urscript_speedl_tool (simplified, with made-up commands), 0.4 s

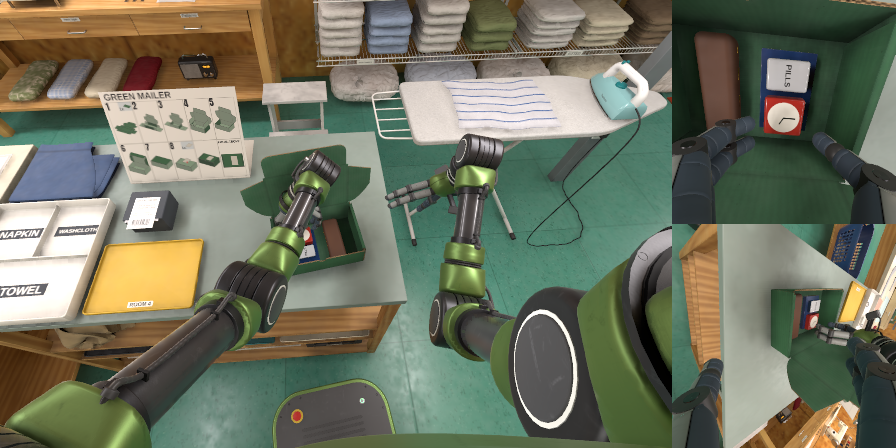R 192 690 494, -69 73 -1, -69 -66 -31, 126, tips 0 -76 146, 12 74 147, -12 74 147. L -106 792 490, 0 100 1, -97 0 -23, 61, tips 0 39 145, 12 -38 146, -12 -38 146. Base. Camera 878, 0 85 53, 100 0 0

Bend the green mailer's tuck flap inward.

right: speedl(in_tool([-0.020, 0.061, -0.067, 0.00, 0.00, 0.00]), a=5)
right: rq_move(0)
right: set_thumb([0.000, 0.000, 0.000])
right: set_index([0.000, 0.000, 0.000])
right: set_middle([0.000, 0.000, 0.000])
left: speedl(in_tool([-0.002, 0.000, -0.092, 0.00, 0.00, 0.00]), a=5)
left: rq_move(131)
left: set_thumb([0.000, 0.000, 0.000])
left: set_index([0.000, 0.000, 0.000])
left: set_middle([0.000, 0.000, 0.000])
set_base([0.000, 0.000, 0.000])
